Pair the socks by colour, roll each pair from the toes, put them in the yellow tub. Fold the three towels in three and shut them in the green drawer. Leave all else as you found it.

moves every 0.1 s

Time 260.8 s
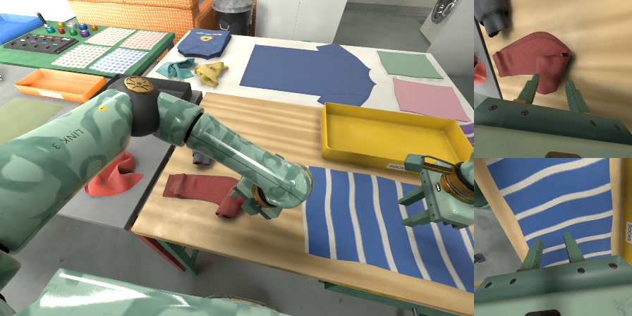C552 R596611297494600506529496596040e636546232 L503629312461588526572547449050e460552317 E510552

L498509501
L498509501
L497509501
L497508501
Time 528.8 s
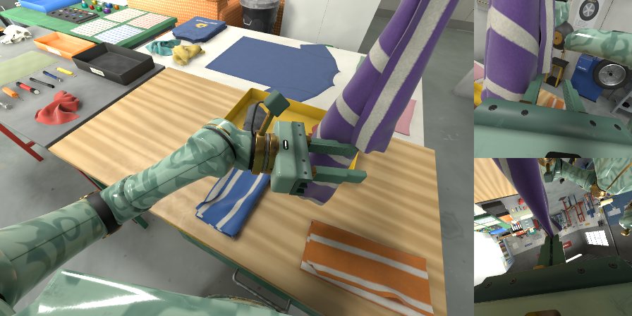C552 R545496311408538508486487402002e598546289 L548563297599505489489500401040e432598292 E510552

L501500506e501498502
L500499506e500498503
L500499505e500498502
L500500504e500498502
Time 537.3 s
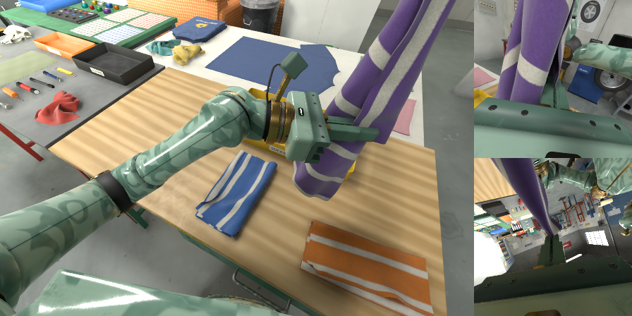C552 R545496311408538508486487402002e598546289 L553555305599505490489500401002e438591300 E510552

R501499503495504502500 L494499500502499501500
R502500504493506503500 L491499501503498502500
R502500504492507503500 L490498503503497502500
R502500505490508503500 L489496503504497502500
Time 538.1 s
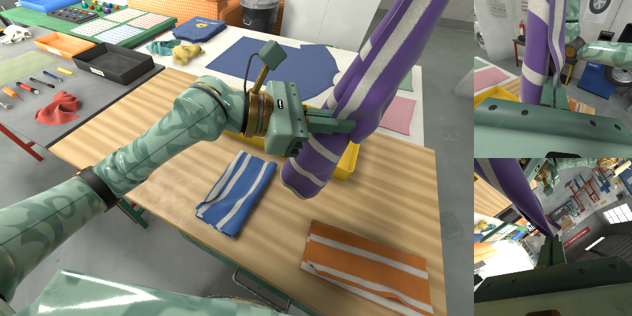C552 R547497316408533520467459415002e601549287 L544553309599512498497510401002e431588301 E510552

R503501508488510505500 L485495507506495503500e488493504
R503501508488510504500 L486495508506495503500e488493504
R503501508488511504500 L485495508506495504500e489492504
R503501508489511504500 L485494509506495504500
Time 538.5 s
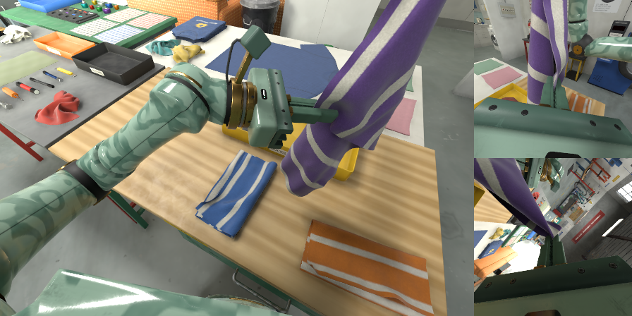C552 R548497320409531529458442431002e603550285 L537550312598517507504519402002e426585303 E510552

R503502508491511504500 L485494510506495504500
R503502509491512504500 L484493513507495505500
R504502510491512504500 L483492515507494506500
R504502511492513504500 L482491517507493507500
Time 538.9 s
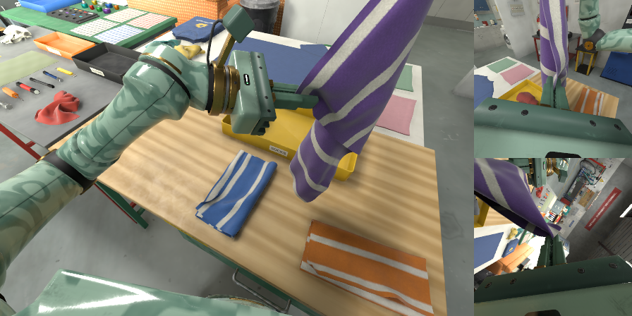C552 R550499324414530540451430448002e605551283 L530548318596523517510529405002e420579306 E510552

R503502511492513503500 L483491518508493507500
R503503511491513503500 L483490519509493507500
R503503510491513504500 L482489520509493508500
R503503510491513504500 L483489519508493508500
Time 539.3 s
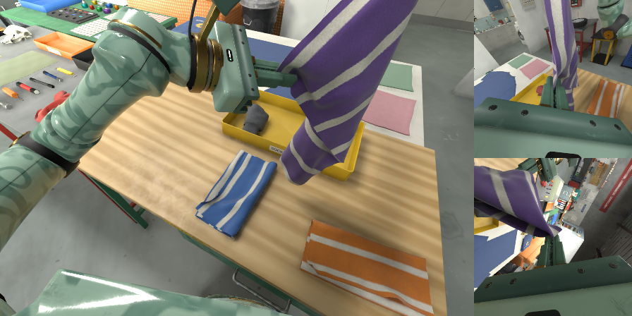C552 R551500329421532553447421468002e607551282 L522543327590530531516543411002e414570309 E510552

R503504510491513504500 L484489518508493507500
R502504509493514504500 L484490517508493508500
R501504508494514504500 L485489516508493509500
R501503508494514504500e500500500 L485489515507493509500
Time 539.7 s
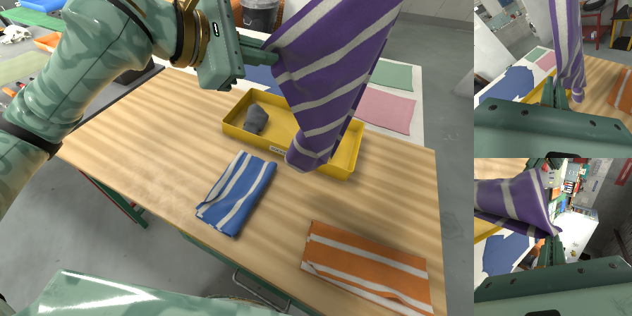C552 R552502334431534564448415489002e609550280 L515539335582536544519555419002e411561312 E510552

R501503508495515504500 L485488515507493510500
R500504509496516504500 L485488515508493510500
R500505509495515504500 L486487514508493510500
R500505508495515504500 L486487514507493510500e502481505
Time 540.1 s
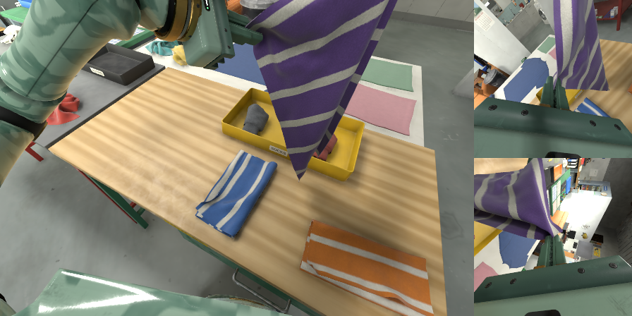C552 R553504338444535575453412505002e609550280 L510535341573541555518566427002e410551314 E510552

R500505508495515503500 L487487513507493510500
R499505507495515503500 L488488513507493510500
R498504506496515504500 L489488512507493510500
R498505505496514504500 L491489509506494509500
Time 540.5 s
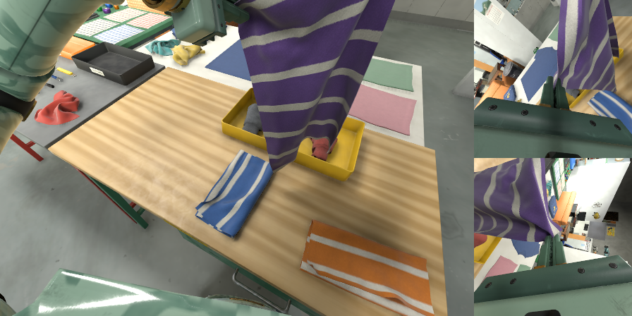C552 R552506342462539584462411524002e610546281 L504528348558545568513577437002e411543315 E510552

R499505505496514504500 L491489508505494509500
R499506505496514504500e496492504 L492490508505494509500
R498506504497515504500e494491505 L492490507504494510500
R498506504497516504500e494487505 L492490507503494510500
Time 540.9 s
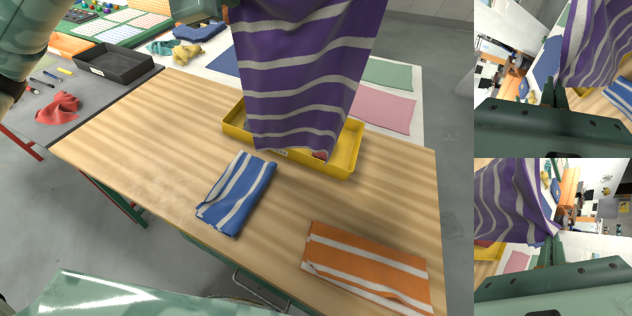C552 R552509344479541588475410536002e608542283 L500524352545548576507582444002e413535316 E510552

R498507504497516504500e494486505 L493490507503494510500
R498507503497516504500e494485505 L493491506503494510500
R499507503497515505500e493486505 L494491506502494510500
R499507503497514505500e492486505 L494491505502494509500
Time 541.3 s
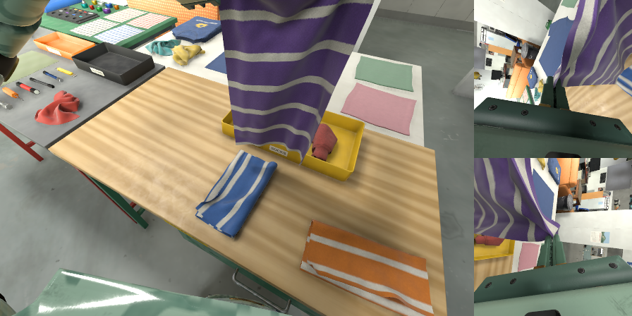C552 R551513346498545589491411544002e605536285 L497520355530550581499585447002e417527317 E510552

R498507502497514504500e492486505 L495491504503495508500
R498506501497512503500 L495492503503496507500
R498504501498510503500 L495494503502496506500
R498503501498508502500 L497496502501497505500
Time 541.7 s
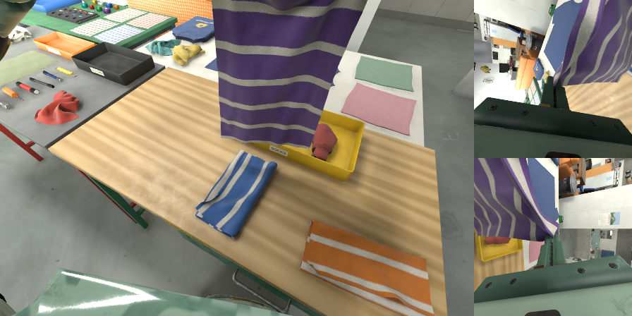C552 R550515347510548587503412548002e602530287 L495517357520550584494586450002e419521316 E510552

R499503501498506502500 L499496501501498504500
hold
R500500499
hold
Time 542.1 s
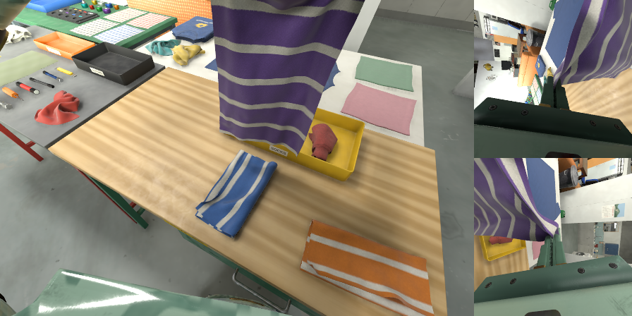C552 R550516348515550585509413549002e601527287 L494516357515550585491587451002e420519316 E510552

hold
hold
hold
hold
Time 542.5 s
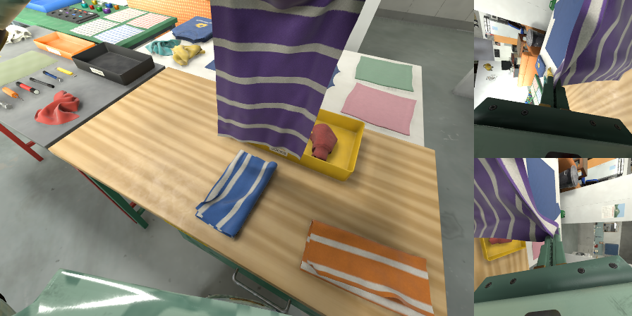C552 R550516348515550585509413549002e601527287 L494516357515550585491587451002e420519316 E510552

hold
hold
hold
hold
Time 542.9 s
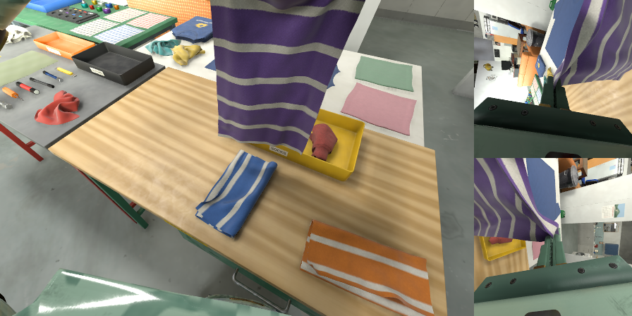C552 R550516348515550585509413549002e601527287 L494516357515550585491587451002e420519316 E510552

hold
hold
hold
B500501500
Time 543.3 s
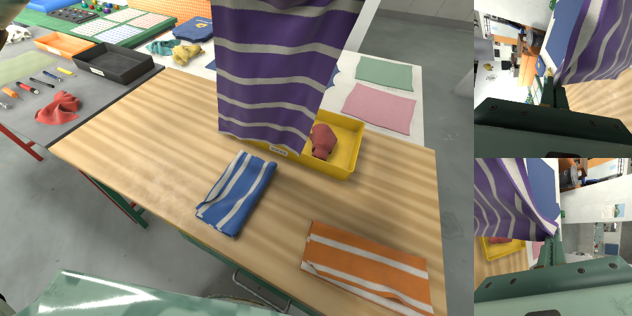C552 R550516348515550585509413549002e601527287 L494516357515550585491587451002e420519316 E510552

B501504499
B502509497
B502516495
B503523492
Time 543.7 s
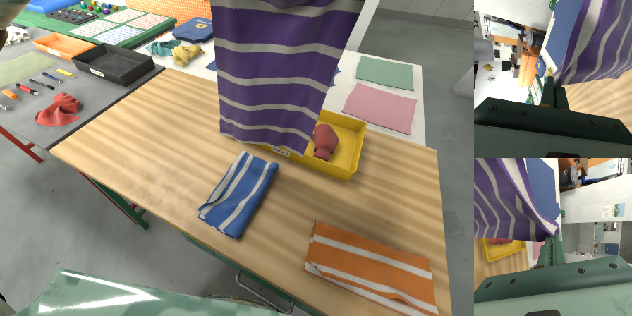C552 R550516348515550585509413549002e600527287 L494516357515550585491587451002e420519316 E510552

B505530490
B506535488
B507541486
B508546484
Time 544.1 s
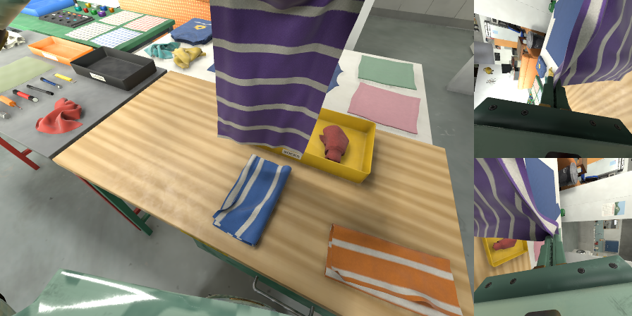C552 R550516348515550585509413549002e601527287 L494516357515550585491587451002e420519316 E510552

B508550483
B509554482
B510558480
B510561479
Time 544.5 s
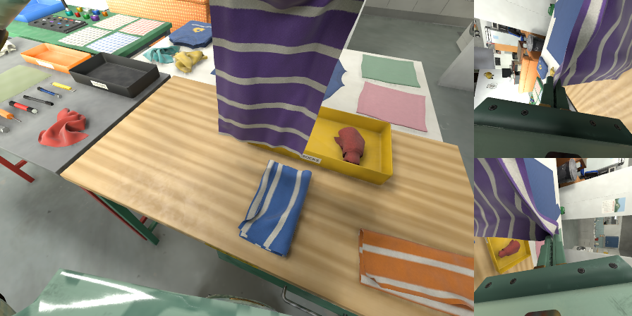C552 R550516348515550585509413549002e601527287 L494516357515550585491587451002e420519317 E510552

B510562479
B511564478
B511565478
B511564478
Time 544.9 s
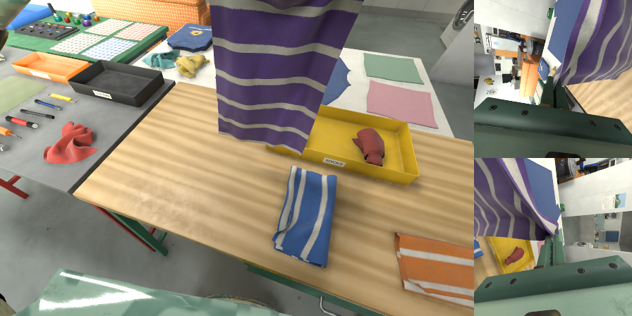C552 R550516348515550585509413549002e601527287 L494516357515550585491587451002e420519316 E510552

B511563479
B511561479
B510558480
B509555481
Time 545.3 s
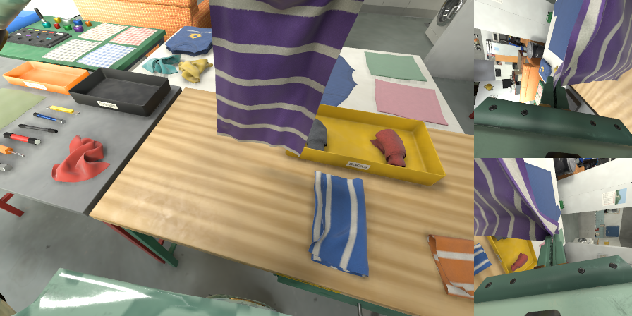C552 R550516348515550585509413549002e601527287 L494516357515550585491587451002e421519316 E510552

B508551482
B508547484
B507542486
B506536488
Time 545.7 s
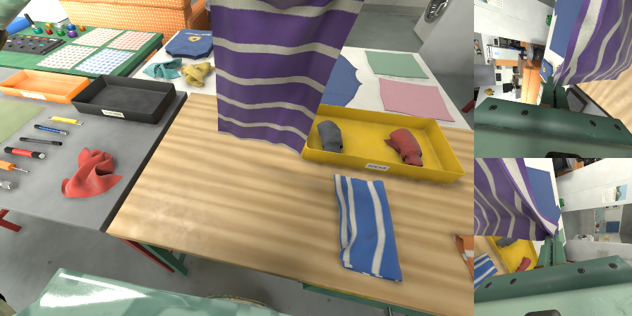C552 R550516348515550585509413549002e601527287 L494516357515550585491587451002e421519316 E510552

B505529490
B504525492
B502517494
B501510496
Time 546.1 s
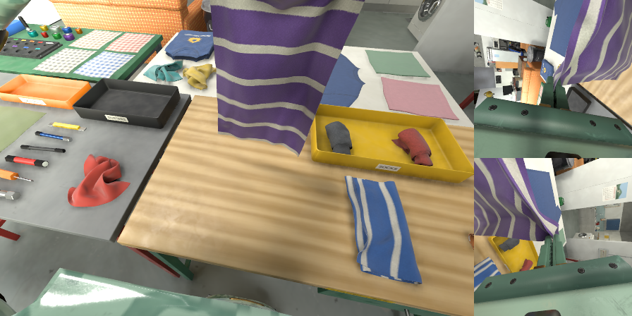C552 R550516348515550585509413549002e602527287 L494516357515550585492587451002e421519316 E510552

hold
hold
hold
hold
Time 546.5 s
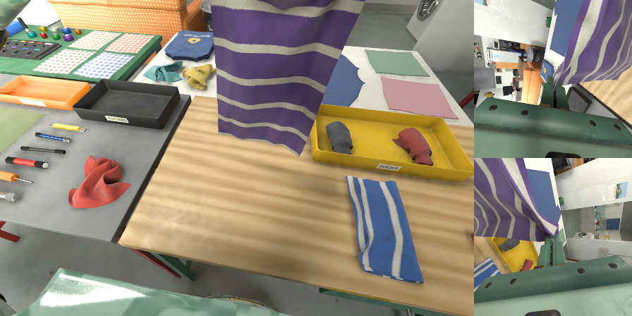C552 R550516348515550585509413549002e601527287 L494516357515550585491587451002e420519316 E510552

hold
hold
hold
hold
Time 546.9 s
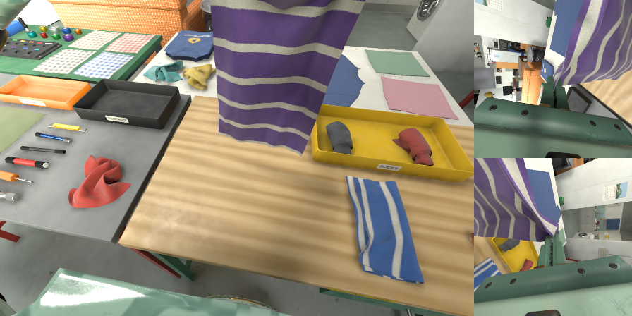C552 R550516348515550585509413549002e601527287 L494516357515550585491587451002e420519316 E510552

hold
hold
hold
hold
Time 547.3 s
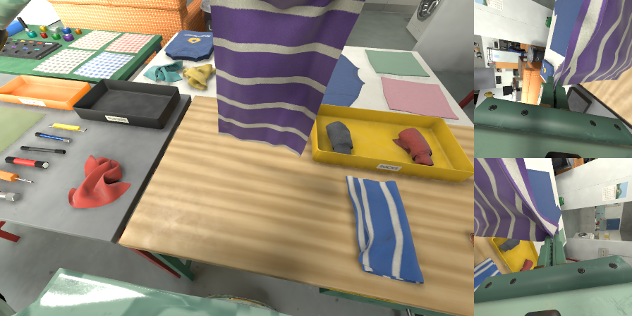C552 R550516348515550585509413549002e601527287 L494516357515550585491587451002e420519316 E510552

hold
hold
hold
hold
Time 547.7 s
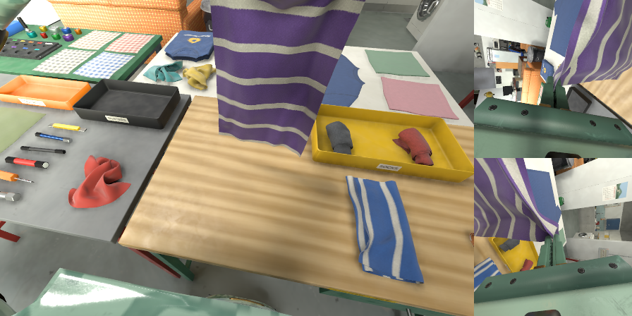C552 R550516348515550585509413549002e601527287 L494516357515550585491587451002e420519316 E510552

hold
hold
hold
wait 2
R502501504 L500501503
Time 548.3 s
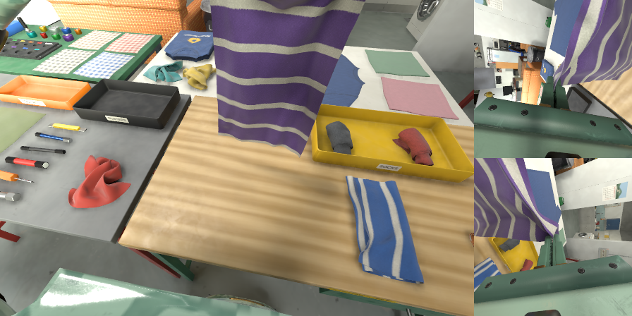C552 R550516348515550585509413549002e601527287 L494516358515550585491587451002e420519316 E510552

R503503510 L500503508
R504505513 L501504510
R505506513 L501505510
R505507512 L500506509
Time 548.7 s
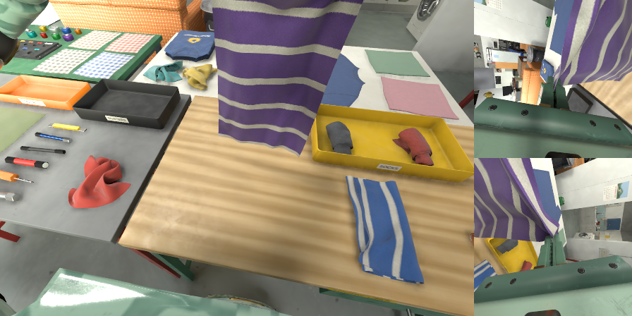C552 R552519353515550585509414549002e600531288 L495518362515550585491587451002e421522317 E510552

R505507512500500500500 L500507509
R504508513 L500508509499500500500
R504509513 L500508509
R505510511499501500500 L500509508
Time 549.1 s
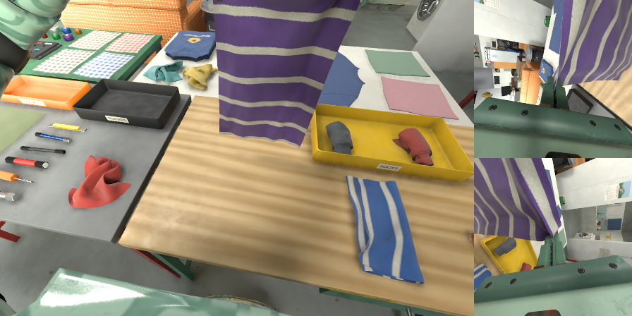C552 R554523359516551585509414550002e600536289 L495522366515551585491586450002e421525318 E510552

R505509510 L500509506500501501500
R503510508 L500509505499501501500
R503511507499500501500 L500510505
R503510505 L500510504499500500500
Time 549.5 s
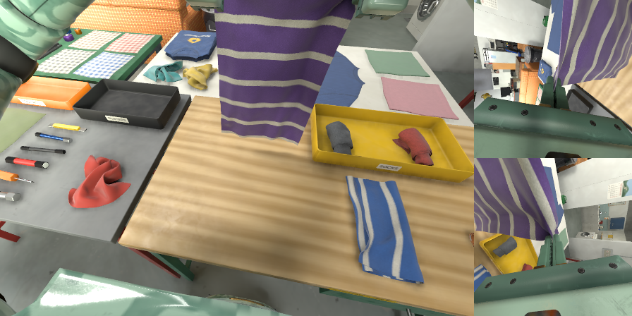C552 R556528363516552584510415551002e599539289 L495527369516552584490585449002e421529318 E510552

R502511503 L500510502
R501511500499500500500 L499510499499501500500
R500511496498500500500 L499511496498501501500
R499513493497500500500 L499513493497500501500
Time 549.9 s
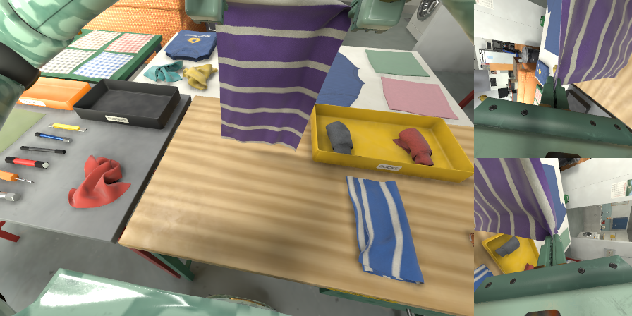C552 R556533363516554583510416553002e600542288 L495532368516554583489584447002e420532318 E510552

R498514490497500501500 L498514491497500501500
R498513488497501501500 L498513488496500501500
R498512487496501501500 L498512486495500501500
R497510485495500501500e503502498 L497510484495500501500
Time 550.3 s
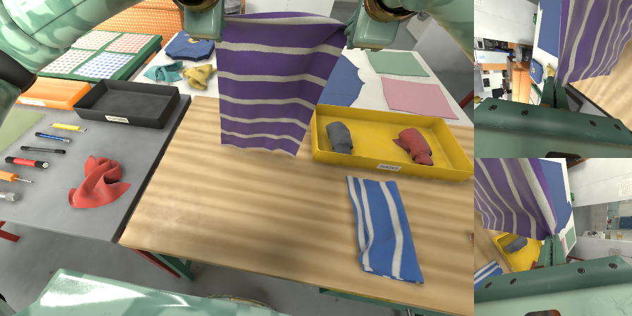C552 R555539358515559580512419558002e602544287 L494538363515559579489581442002e419532318 E510552

R496509481494500501500e503500498 L496509481495500501500
R496508478494500501500 L496508478494500501500
R496507476494500501500 L495507476494500501500
R496508476493500501500 L496508476493500501500
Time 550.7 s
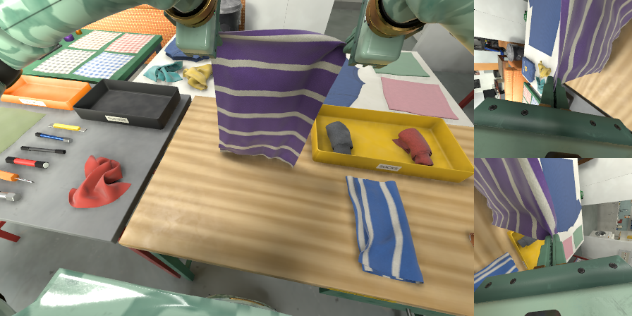C552 R553543348514566574513425564002e604543286 L492542354515565574488576436002e416530317 E510552

R496509476492500501500 L496510477492500502500
R496512474491500501500 L496512478491500502500
R495514473491500501500 L496514479491500502500e499497499
R495515473490500502500 L496515480490499502500
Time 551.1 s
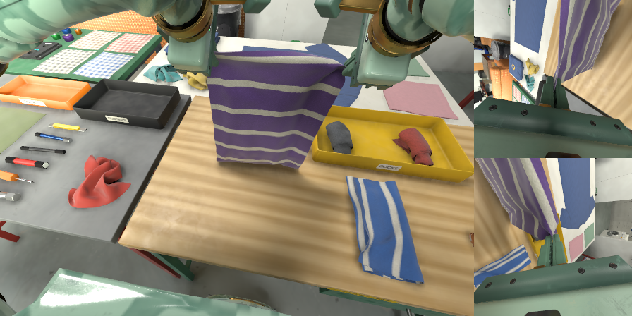C552 R551549337513575565514433573002e607537283 L490547344512575565486566426002e414527316 E510552

R495516473490500502500 L497516481490499502500
R495517472490500502500 L497517480490500502500
R495518472489500502500e505495496 L496518479489500502500
R495518473489500502500e501498498 L496519479489500502500
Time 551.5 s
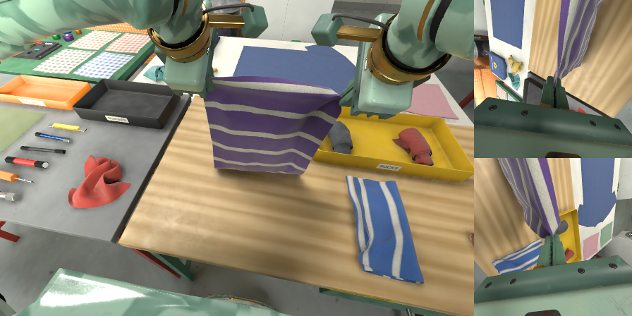C552 R549556325510584553516446582002e610533281 L488555335510584553484554417002e413525315 E510552

R495519474489500502500 L497519479490500501500
R495520475489500502500 L497520478490500501500
R495520476489500502500 L496520477489500502500
R496521476489500502500 L495521477488500502500
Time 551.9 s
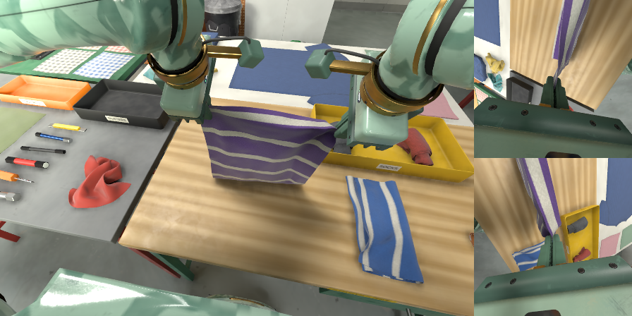C552 R547566314507592539517460590002e611534280 L487565326507592539483540410002e412527315 E510552

R496522475488500502500 L495523476488500502500
R495523476488500502500 L496523476489500502500
R495523477489500502500e500514500 L496522476489501502500e500512501
R496523477489500502500 L496522477489501502500e500514501
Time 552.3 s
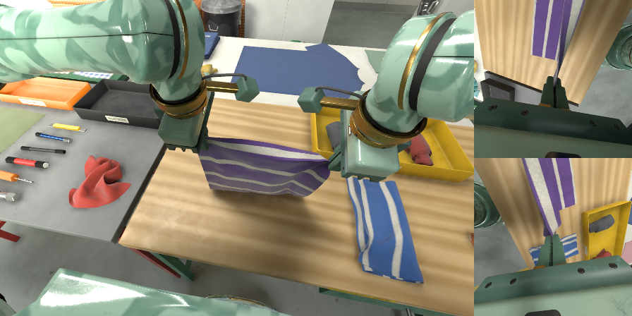C552 R545576304504597523518476595002e612538280 L485575315505597523482523405002e411531315 E510552

R496522479489500502500 L496522478490500502500e500513501
R497520480490500502500 L496520479490500502500e500514501
R497519481491500502500 L497519480491500502500e500514501
R497519481492500501500 L497519481492500502500e500512500
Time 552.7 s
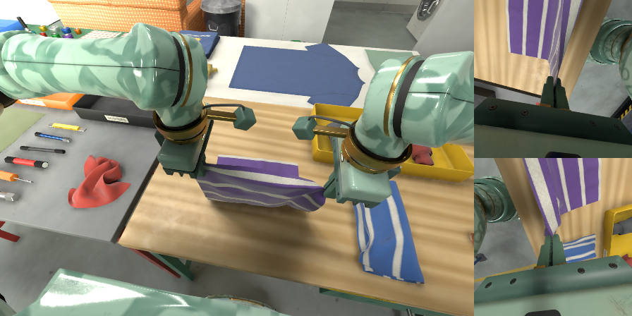C552 R543584296502599510519490598002e612544279 L483583307502599510481511402002e411536316 E510552

R496519481492500501500 L496519481492500502500
R496519481492500502500 L496519481491500501500
R497519482492500502500 L497519482492500501500
R497517484493500501500 L497518484493500501500
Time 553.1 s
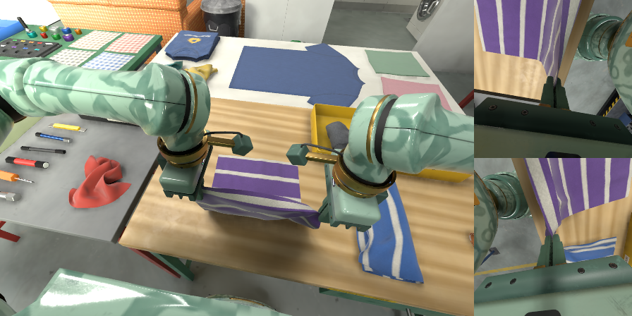C552 R542594287499600497519504598002e612551278 L481593298499600497481497402002e411543315 E510552

R497515486494500501500 L498515485494500501500
R498512489495500501500 L498511488495500501500
R499508492496500501500 L498508492496500501500
R499504495 L499504496
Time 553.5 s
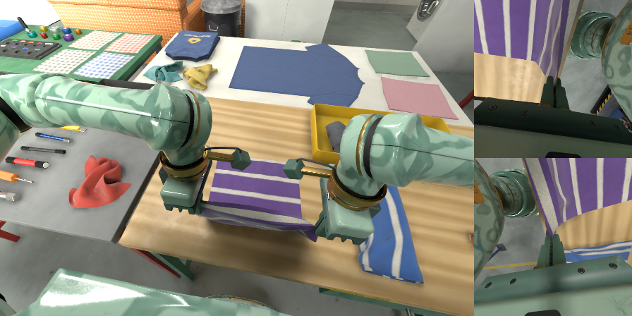C552 R541599283498599490519510598002e612555277 L481598294498599490481490402002e411547315 E510552

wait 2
R500499500
hold
R500500500 L500500499
R501504498499499500500 L500504496498499500500
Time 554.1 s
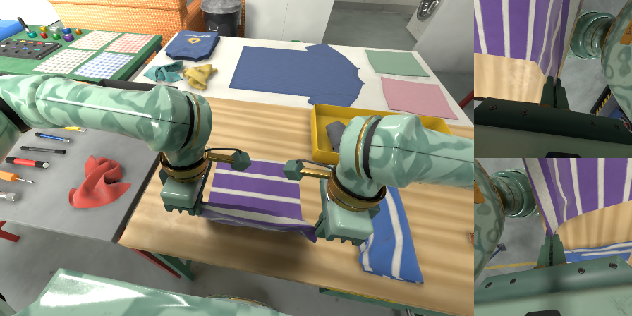C552 R541599282498599490518511598002e612555277 L481598294498599490481489402002e411547315 E510552

R502509495497498500500 L500508493497498500500
R502512493496497501500 L500511492497497500500
R502514493497497501500e501516493 L500513490496497501500
R502515493497498500500e501517493 L500513490496498501500
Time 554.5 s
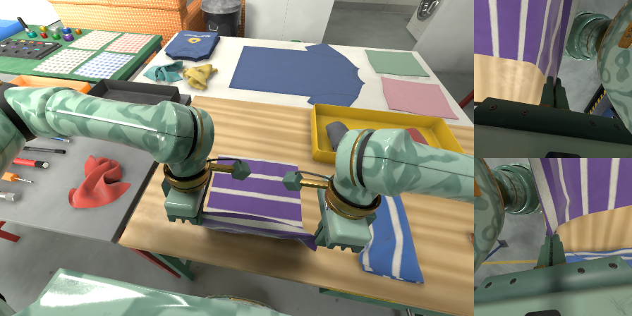C552 R542605280498599484514516598002e613560274 L481603290497599484485484402002e411551314 E510552

R502514494497499500500 L500513492497498500500
R501515494497499500500 L500514493497499500500
R500515495 L499514494
R500512498499500500500 L499512497498500500500e499514495
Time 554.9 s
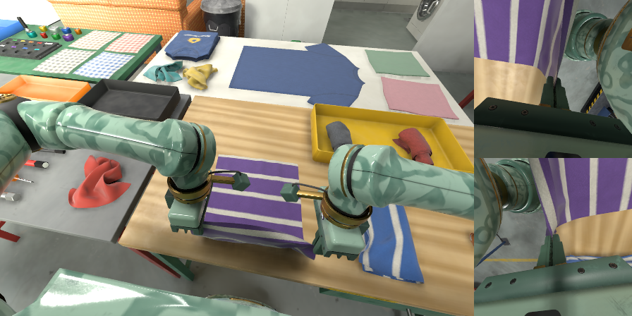C552 R542611278498598481513519597002e613566271 L481609287497598481486480403002e411556313 E510552

R501509501 L500510501497500500500
R502506507501500500500 L501507507497500501500
R502505513503500500500 L502505514497500501500
R503504518504500500500 L502504519497500500500
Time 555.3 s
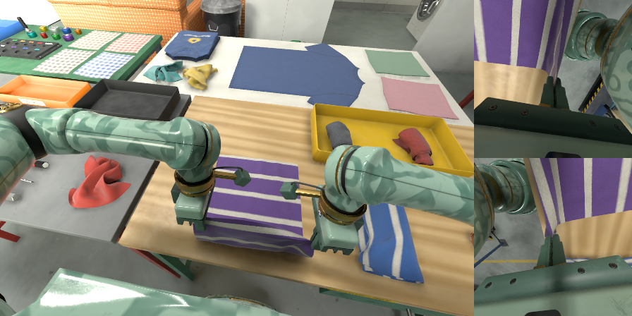C552 R543614282498599483513517598002e612568270 L481613291496597476487475404002e411560312 E510552

R503504521504500500500 L502505521497500500500
R502506520504500499500 L502507520497500500500
R502508517505500499500 L503508519496500501500
R502510517506500499500e497511496 L502510519496500501500
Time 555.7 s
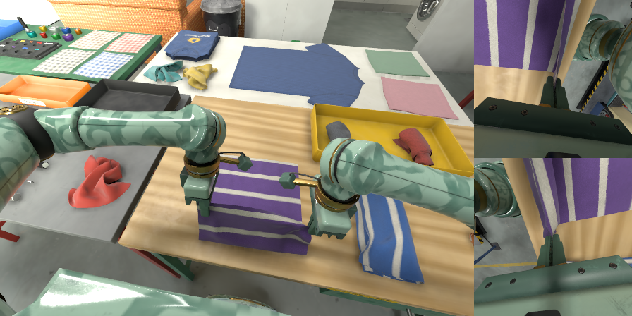C552 R544617290499599490514511599002e611570270 L483616301496595469487469406002e412561312 E510552

R502511518506500499500e496513495 L502513518496500500500
R502512517507500499500 L502514517496500500500
R502513515507500499500 L502514516496500501500
R501513512506500500500 L502514513496499501500
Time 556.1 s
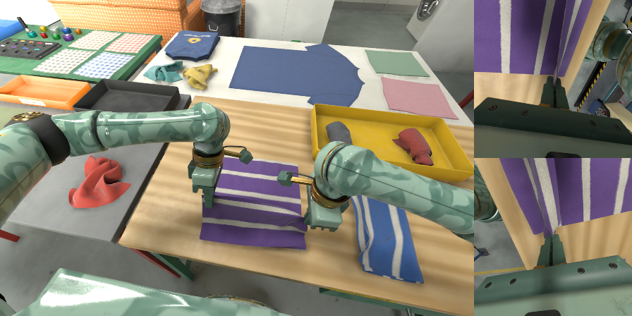C552 R545623298500600499514501599002e610575268 L484623308495593463487462408002e416564312 E510552

R501513510506500500500 L502514511496499500500
R501514509506500499500 L501514509496500500500
R500515508505500499500 L500514508496500501500
R500514507505500500500 L501514507497500501500
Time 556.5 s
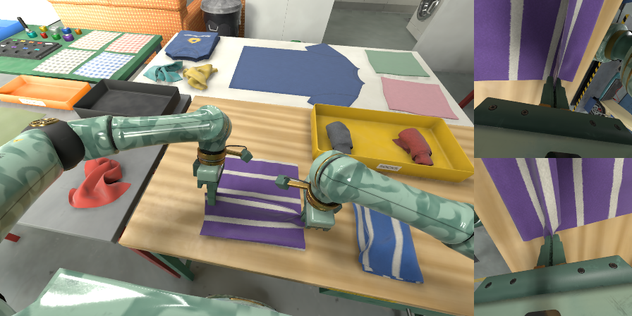C552 R545630302501600506513494599002e608580265 L484629312494590457488456411002e419568312 E510552

R500513506504500500500 L501513506497500500500
R501510504503500500500 L500510504497500500500
R500507502502500500500 L500507503
R500504501
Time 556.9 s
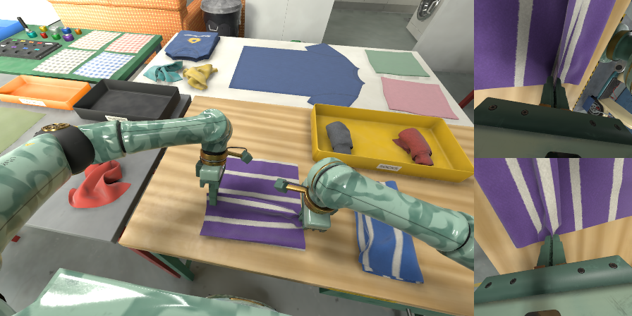C552 R545634304501600510514490599002e607583263 L484633314494588454488453412002e422570311 E510552

R500501500501500500500 L500500500500500500500
hold
hold
hold
R500500501499500500500 L500500500499500500500
